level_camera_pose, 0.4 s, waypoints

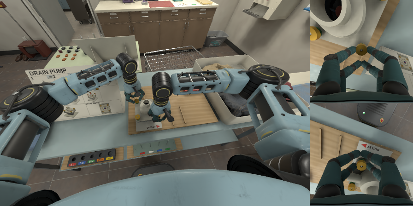R 24 466 246, 1 100 0, -88 1 -47, 0, tips 19 -9 128, 19 6 126, -19 19 131, -19 -18 130. L -112 466 366, 0 100 0, -88 0 -47, 21, tips 19 19 131, 19 -19 131, -19 -6 127, -19 6 127. Base. Head -9 54. Camera 584, 0 82 58, 100 0 0
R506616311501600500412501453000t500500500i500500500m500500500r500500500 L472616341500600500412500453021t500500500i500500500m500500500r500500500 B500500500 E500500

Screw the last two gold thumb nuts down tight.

R504617311501600500400501495000t500500499i500499500m500485494r500514495 L474616342500600500400500496006t499490497i500517494m500504498r500497498
